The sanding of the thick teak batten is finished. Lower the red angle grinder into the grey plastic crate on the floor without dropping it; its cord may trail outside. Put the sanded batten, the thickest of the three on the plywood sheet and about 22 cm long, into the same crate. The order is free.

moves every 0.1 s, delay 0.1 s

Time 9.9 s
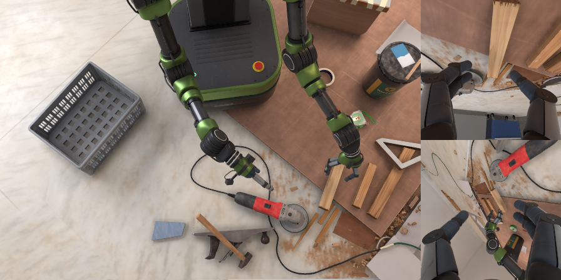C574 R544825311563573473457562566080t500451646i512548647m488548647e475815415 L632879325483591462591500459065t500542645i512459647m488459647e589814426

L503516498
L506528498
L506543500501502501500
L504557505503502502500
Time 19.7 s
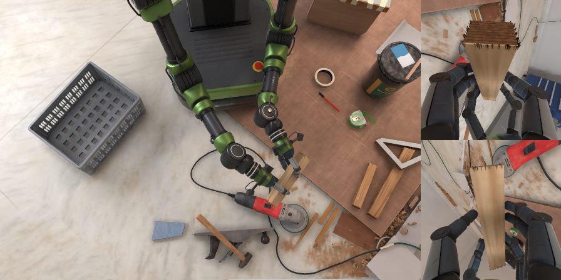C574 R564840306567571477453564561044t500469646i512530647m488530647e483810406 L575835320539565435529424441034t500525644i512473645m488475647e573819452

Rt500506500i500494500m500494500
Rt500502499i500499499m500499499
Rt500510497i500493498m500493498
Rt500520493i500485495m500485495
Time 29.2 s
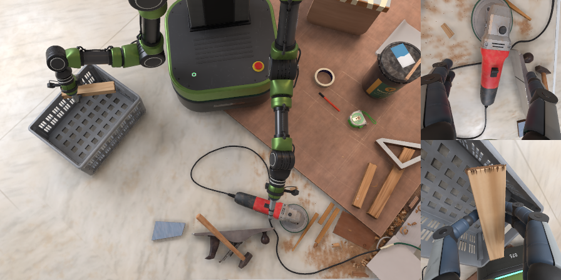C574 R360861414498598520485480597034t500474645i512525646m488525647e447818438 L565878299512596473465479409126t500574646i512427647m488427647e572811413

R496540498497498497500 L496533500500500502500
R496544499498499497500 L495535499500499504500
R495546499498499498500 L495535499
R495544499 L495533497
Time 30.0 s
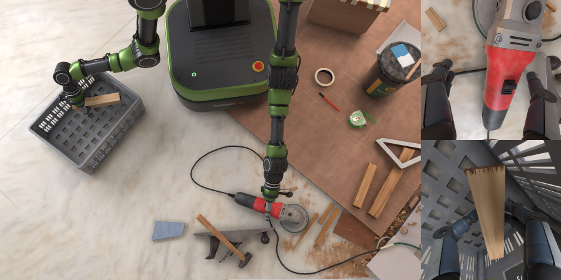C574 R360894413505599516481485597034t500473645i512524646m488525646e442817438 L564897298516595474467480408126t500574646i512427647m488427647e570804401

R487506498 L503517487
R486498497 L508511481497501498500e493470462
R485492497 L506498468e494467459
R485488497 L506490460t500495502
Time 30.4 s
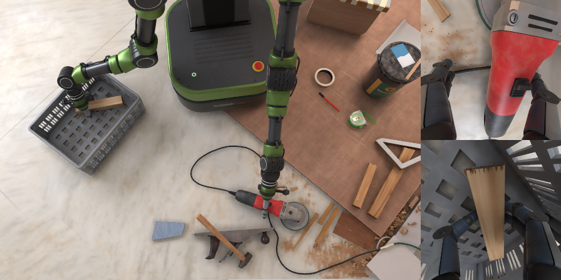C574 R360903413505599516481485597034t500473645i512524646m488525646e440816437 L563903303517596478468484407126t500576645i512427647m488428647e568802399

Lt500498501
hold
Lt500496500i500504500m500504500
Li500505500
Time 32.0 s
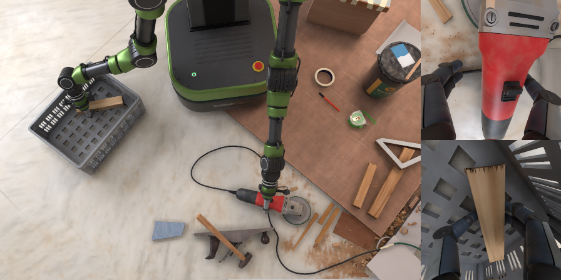C574 R361903413506599516481486597034t500473645i512524646m488525646e440816437 L564904303518596478468484407098t500558645i512444646m488443647e569802399

Lt500501500m500505500
Lt500501500i500505500m500505500
Li500506500m500505500
Lm500505500
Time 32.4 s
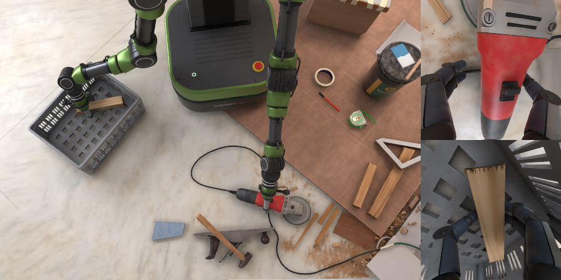C574 R361903413506599516481486597034t500473645i512524646m488525646e440816437 L564903303518596477468484407090t500557645i512450646m488449646e569802399

Li500505500m500505500
Li500505500m500505500
Li500505500m500505500
L502490462i500505500m500505500
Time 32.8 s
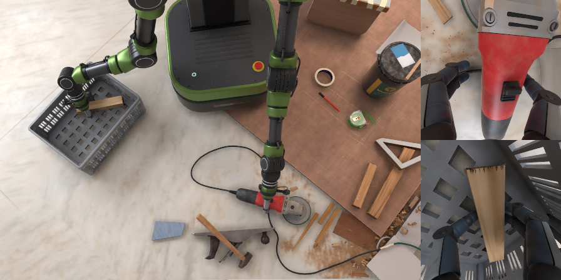C574 R361903413506599516481486597034t500473645i512524646m488525646e440816437 L564903303518596477468484407085t500557645i512456646m488454646e569802399

Li500505500m500505500
Li500505500m500505500
Li500505500m500505500
Li500505500m500505500
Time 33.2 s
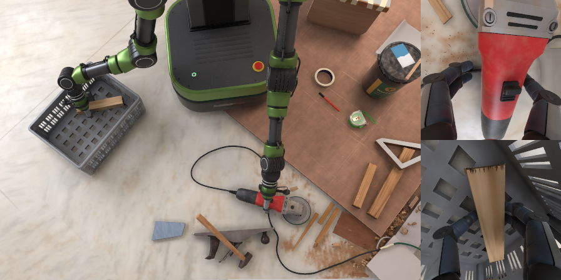C574 R361903413506599516481486597034t500473645i512524646m488525646e440816437 L564903303518596477468484407079t500557645i512462646m488460646e569802399

Li500505500m500505500
Li500505500m500505500
Li500505500m500505500
Li500505500m500505500
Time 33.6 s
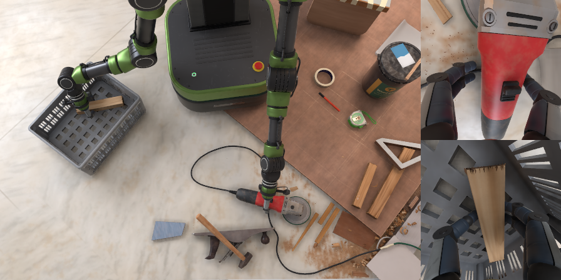C574 R361903413506599516481486597034t500473645i512524646m488525646e440816437 L564903303518596477468484407073t500557645i512468646m488466646e569802399

Li500505500m500505500
Li500505500m500505500
Li500505500m500505500
Li500505500m500505500
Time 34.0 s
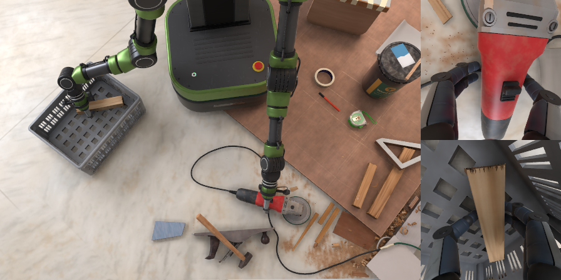C574 R361903413506599516481486597034t500473645i512524646m488525646e440816437 L564903303518596477468484407068t500557645i512473646m488471647e569802399

Li500501500m500505500
Li500499500m500505500
Lm500505500
Lm500505500
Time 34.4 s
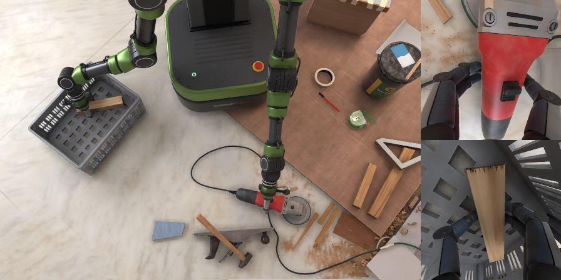C574 R361903413506599516481486597034t500473645i512524646m488525646e440816437 L564903303518596477468484407064t500557645i512475647m488477647e569802399

Lt500494501i500505499m500503499
Lt500483501i500512497m500510497
Lt500474499i500518494m500517493
Lt500474498i500519493m500519492
R482485496499500507500t500518495i500486496m500485496 L502488460492500501500t500475497i500523492m500523491
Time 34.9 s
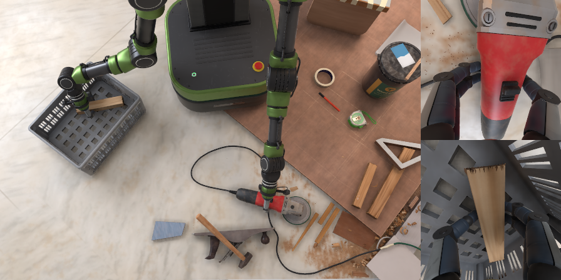C574 R361903413506599516481486597034t500473645i512524646m488525646e440816437 L564903303517596477468484407056t500550646i512475647m488478647e569802399

R483485496t500506499i500495499m500495499 L502478449488500501500t500477498i500524492m500524491
Rt500499500i500501500m500501500 L501510493499502501500
Rt500498500i500502500m500502500 L501531530508502500500t500477498i500523492m500522492
Rt500496500i500502500m500502500 L497511510503498504500
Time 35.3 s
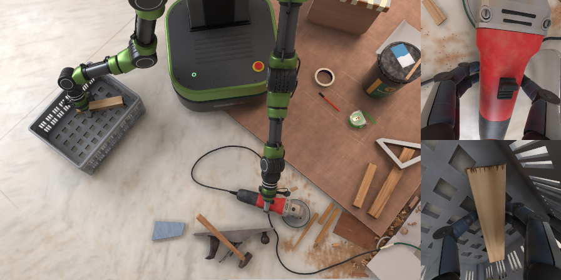C574 R361904413506598516481485597037t500472645i512526646m488526646e440817437 L563901301517595475468482407056t500550645i512476647m488478647e569804400

Rt500496500i500503500m500503500 L501501498i500520493m500519493
Rt500488500i500512500m500511500 L494492498498498508500
R484481497t500488500i500511500 L490494512500502506500i500521492m500518493
R485478497t500488500 L488497522500504505500
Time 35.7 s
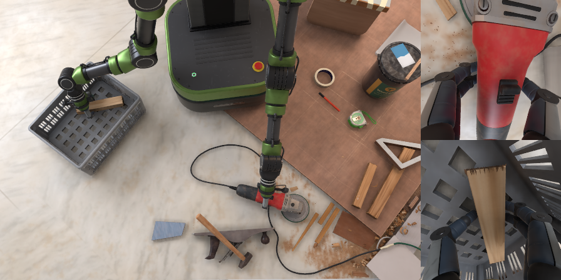C574 R360904413506598516481485597046t500467645i512531646m488531646e440817437 L563904305519596478468485406049t500545645i512476647m488481646e568806404

R486471498t500491500 L486498527500505504500
R488462498t500499500 L483492530500505504500
R490454498498501505500t500503500 L482493530500505504500
R492447498 L483494529499506504500
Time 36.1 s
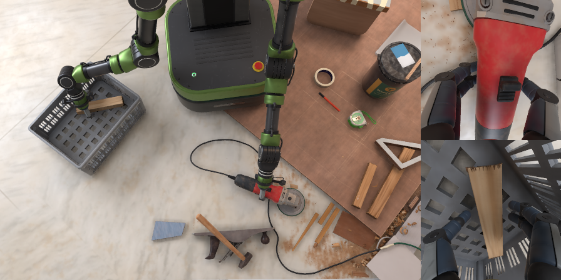C574 R361898413505599516481485597065t500456645i512538646m488538646e443817438 L559902317517596478463485408048t500544645i512476647m488481646e569815423

R493443499498502504500 L485497527499506503500i500523491m500516494
R494440499499502505500 L487499525500505502500
R496440500499502505500 L489501519
R497440500498502505500 L492502514500502502500
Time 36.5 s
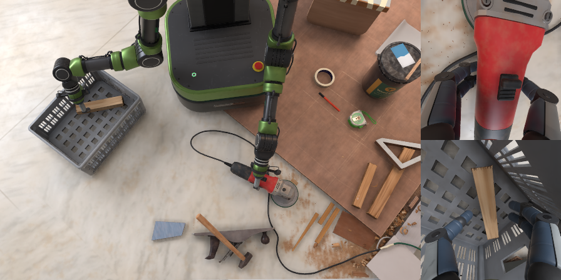C574 R361882413503599515483486598062t500459645i512538646m488538646e446818438 L555902326515596476458484411048t500544645i512476647m488482646e570817432

R497444500 L494502509
R498449500498502503500
R498460500499501503500
R499471500
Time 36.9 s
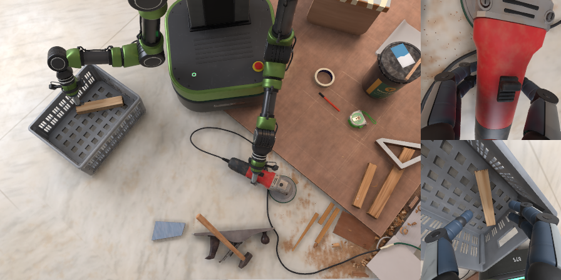C574 R360863413500599513486487598062t500459645i512538646m488538646e447818439 L553903330514596476457484411048t500544645i512476647m488482646e570818436

R499483500
hold
hold
hold
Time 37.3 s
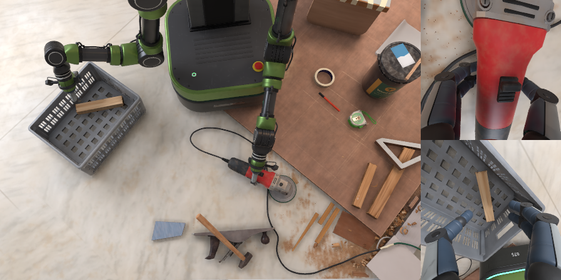C574 R360856413499599513486487598062t500459645i512538646m488538646e446818439 L553903330514596476457484411048t500544645i512476647m488482647e570818436

hold
hold
L499499499
R499499500
hold
R500499500
R500499500
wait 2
R502499497498497503500 L499499499
R505499494497492506500 L498500499
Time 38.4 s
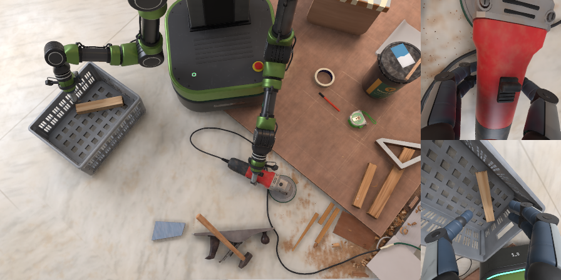C574 R360856413499599513486487598062t500459645i512538646m488538646e446818439 L553903330514596476458484411048t500544645i512476647m488482647e570818435

R511499487494483512500 L497502499
R516499480492475517500 L497503499501502501500
R522499473490466522500 L497504499
R527500468491460524500 L497504500502501502500
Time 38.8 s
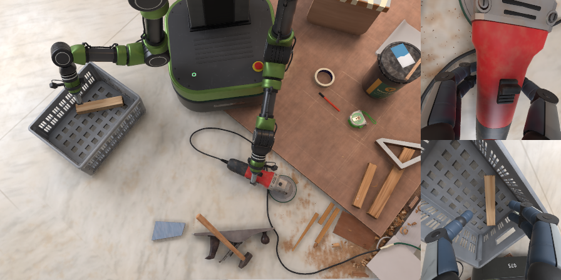C574 R363856409484599505470490595062t500459645i512538646m488538646e454819440 L552904330514596476457484411048t500544645i512476647m488481647e570818435

R531500465492457526500 L498503500
R533500462494456527500 L499508499501501501500t500486499i500517494m500513495
R536500460496456527500 Lt500496500i500505499m500504499
R539500459498455526500 Lt500501500i500499500m500499500
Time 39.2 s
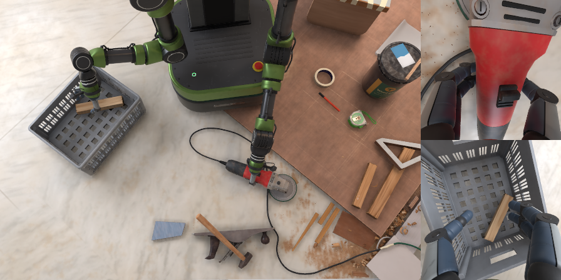C574 R372855396457588480430482569062t500459645i512538646m488538646e470819444 L551906330514596477458485411047t500543645i512477646m488481647e569818433

R542500458501455525500 L501503500t500503500i500497500m500498500
R544500457504456523500 Lt500504500i500496500m500497500
R546500457507457521500 Lt500505500i500495500m500496500
R548500458509458519500 Lt500511500i500480499m500480499
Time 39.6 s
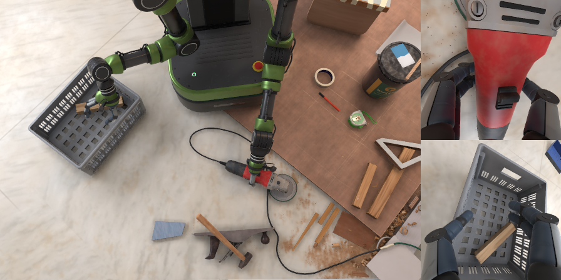C574 R388854378451572452414453517062t500459645i512538646m488538646e480817452 L551906330515596477457485411053t500547645i512474647m488478647e569817433

R550501459510459517500 L500499500t500518501i500473500m500470500
R551501460510460516500 L501494500501502501500t500516501i500474500m500469500
R553501461509461517500 L501484500t500509500m500480499
R554501463508461517500 L501474500t500501500m500491499
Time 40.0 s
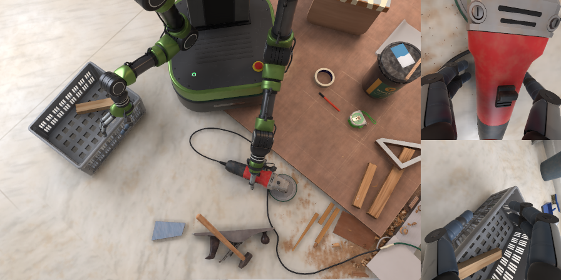C574 R404854364461569439427437474062t500459645i512539646m488538646e477818456 L552905330514596477457485411095t500563646i512450647m488452648e569818434

R555502464507461517500 L502462500500501500500t500496499
R556502466506462518500 L505455499t500494500
R558503468505463518500 L512452500499502500500t500494500
R559503470504463519500 L520454499498503500500t500497500
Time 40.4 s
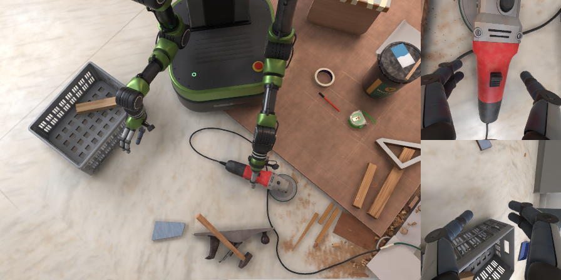C574 R423854351478569431464428441062t500459645i512539646m488538646e470818457 L552892330514596477456485411101t500561646i512443647m488443647e571819440

R559504471503464519500 L531460500497504500500
R560505474501464519500t500496500i500505500m500505500 L540465499496505499500
R560505476500464519500t500489500i500513500m500513500 L546470500494506498500
R561505478500464519500 L550473500492506498500
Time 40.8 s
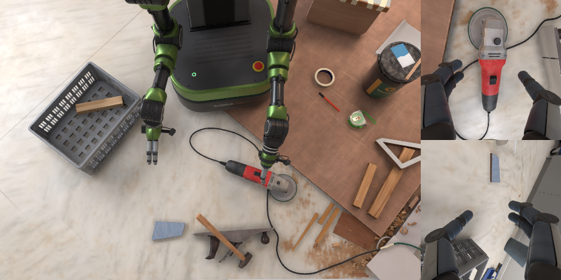C574 R445855340494568427511428432064t500459645i512539646m488539646e464819454 L562875329514595472453482414098t500558646i512443647m488443647e573819446

R561505479500465519500i500508500m500508500 L552478500490505497500
R562505481501465518500 L554480500488504497500
R562506483502464518500 L555484500486503496500
R563506484503464517500 L554487500485503496500
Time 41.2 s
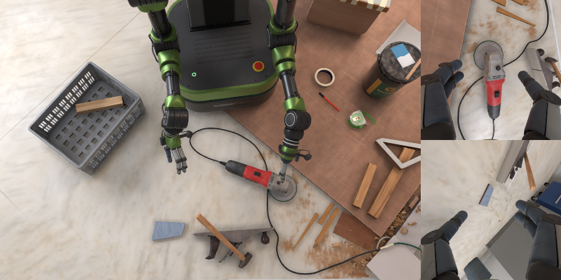C574 R467857332510568428556436447085t500449645i512551647m488551646e462819447 L581865329515590460448473419098t500558646i512443647m488443647e573820451

R563506486503464517500 L549491501485502495500
R563506488503463517500 L543494500486501495500
R563507491502463517500 L532497500489500496500
R564508493502462517500 L521500500492500498500
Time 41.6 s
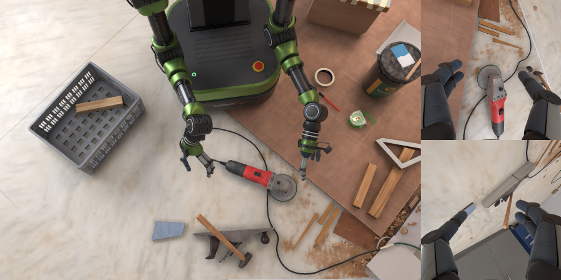C574 R493859326527576440588456484085t500448645i512551647m488551646e467819434 L602859329521579442444461427098t500558646i512443647m488443647e572820454

R564508495501462517500 L510502500
R564508497499462517500
R564508499498461516500
R564508501497461516500
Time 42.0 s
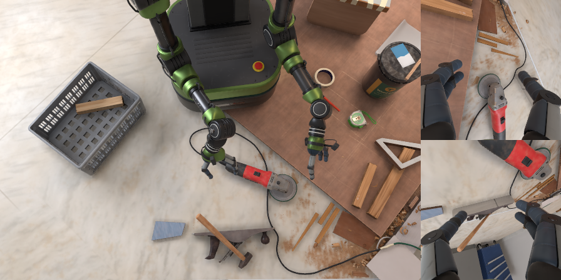C574 R514861324534582454594474523085t500448645i512551647m488551646e472818427 L606858329522576438443458429098t500558646i512443647m488443647e572820454

R564508503496461515500
R563510505495461515500
R559514506495463513500
R552520507495467512500
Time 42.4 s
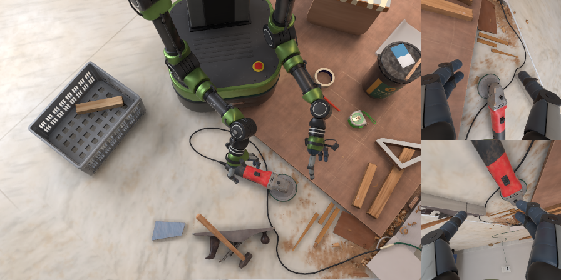C574 R537863325536588468575494566085t500448645i512551647m488551646e480816421 L606858329522575438444458429098t500558646i512443647m488443647e572820454

R540526506496475508500
R527530504497483505500
R514528502498491502500
R506523501
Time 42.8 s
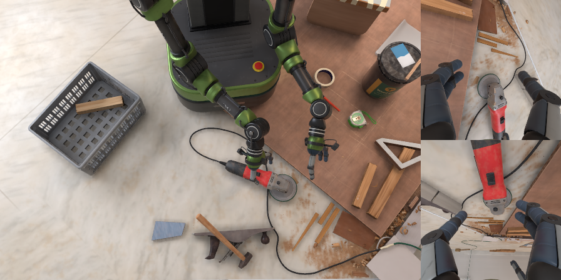C574 R553871327534591475547506588085t500448645i512551647m488551646e487813418 L605858329522575438444458429098t500558646i512443647m488443647e572820454

R502515500
hold
hold
hold
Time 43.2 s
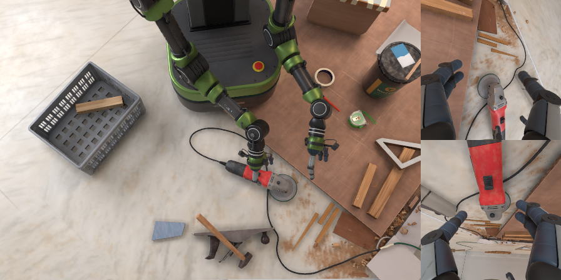C574 R554877328535590476545507589085t500448645i512551647m488551646e488813417 L606858329522575438444458429098t500558646i512443647m488443647e572820454

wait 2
R501504499
R501504498
R501504498
hold
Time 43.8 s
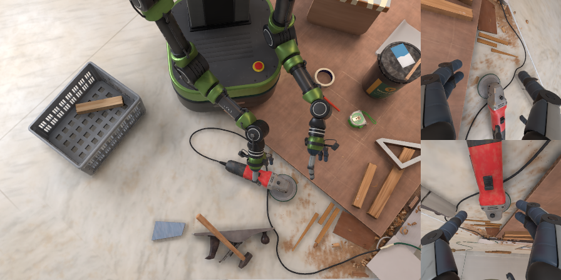C574 R554877328535590476545507589085t500448645i512551647m488551646e488813417 L606858329522575438444458429098t500558646i512443647m488443647e572820454

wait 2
R500509499502499502500
R499516499503498503500
R499528498504498503500
R499538498504498503500
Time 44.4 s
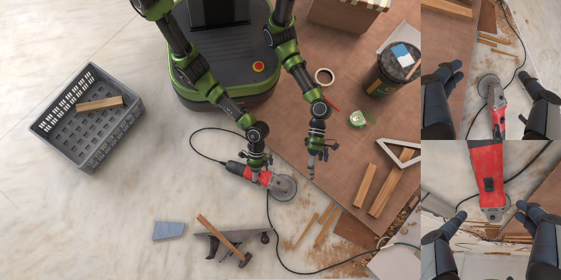C574 R554879327534591478543506590085t500448645i512551647m488551646e489812416 L606858329522575438444458429098t500558646i512443647m488443647e572820454

R500546497503498503500
R500550497503498503500
R500545497
R501537498
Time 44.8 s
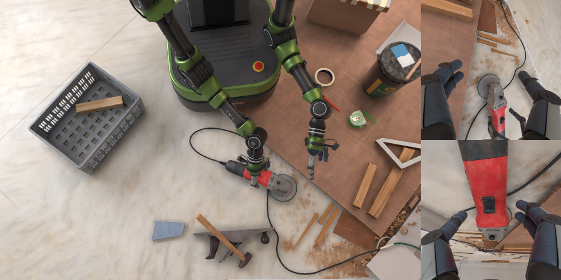C574 R554895327531594483540503592085t500448645i512551647m488551646e495807408 L605858329522575438444458429098t500558646i512443647m488443647e572820454

R502527499
R502518498
R502511498
R502508498
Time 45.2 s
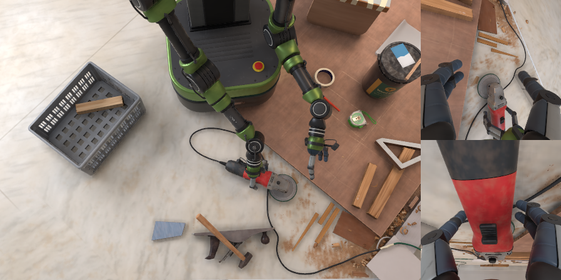C574 R553902327531594483540503592085t500448645i512551647m488551646e499804404 L605858329522575438444458429098t500558646i512443647m488443647e572820454

hold
Rt500505500i500496500m500495500
Rt500506500i500495500m500494500
Rt500506500i500495500
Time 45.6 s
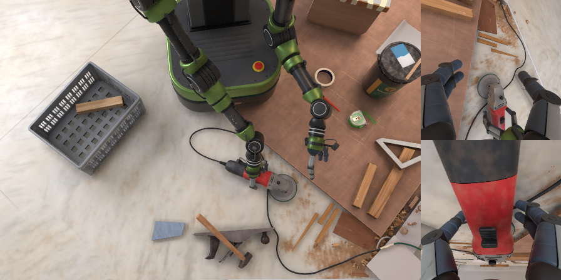C574 R553903327531594483540503592081t500451645i512549647m488549646e499804404 L606858329522575438444458429098t500558646i512443647m488443647e572820454

Rt500506500i500495500m500494500
Rt500506500i500495500m500495500 L500505499500501500500
Rt500505500i500495500m500495500
Rt500505500i500495500m500495500
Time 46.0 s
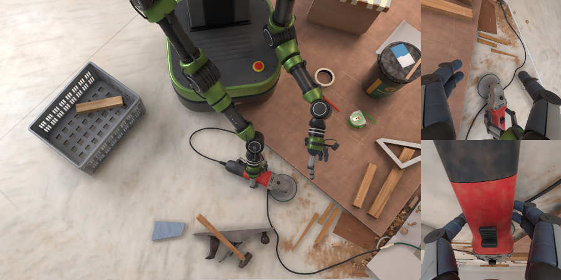C574 R553903327531594483540503592068t500458645i512543647m488542646e499804404 L606858329522575438443458429098t500558646i512443647m488443647e572820454

Rt500505500i500495500m500495500
Rt500500501i500495500m500495500
Rt500499500i500495500m500500501
Ri500495500
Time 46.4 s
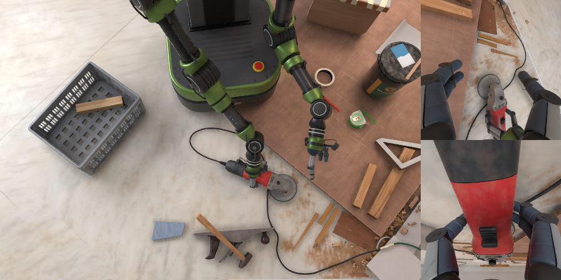C574 R553903327531594483540503592062t500459646i512537647m488540647e499804404 L606858329522575438443458429098t500558646i512443647m488443647e572820454

R502504498i500495500
R502501498t500504500i500497500m500497500
R502494498t500514498i500490498m500489498
R502487498t500524495i500482496m500482496
R502476498t500527493i500479495m500480496
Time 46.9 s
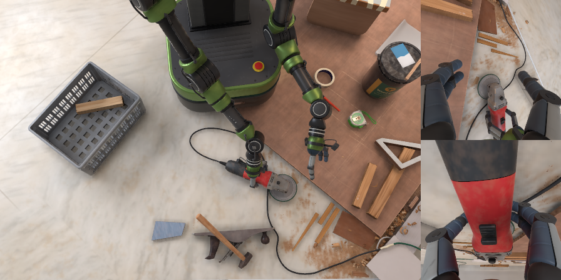C574 R553902328531594483540503592061t500460646i512536647m488539647e498805405 L606858329522575438443458429098t500558646i512443647m488443647e572820454

R503465496t500527493i500478495m500479496
R502456497
R500461499
R501469499
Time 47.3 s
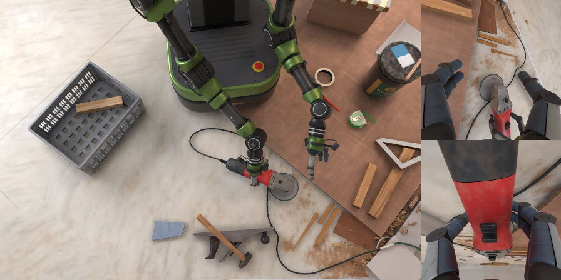C574 R553892328530594484540503592059t500461645i512536647m488539647e493809411 L606858329522575438443458429098t500558646i512443647m488443647e572820454

R501480498
R501489498
hold
hold
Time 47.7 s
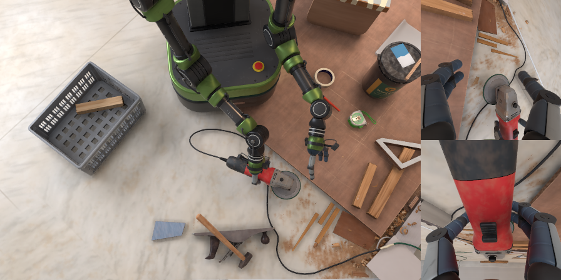C574 R553884328531594484540503592059t500461645i512536647m488539647e491811413 L606858329522575438443458429098t500558646i512443647m488443647e572820454

hold
hold
L500504500
hold
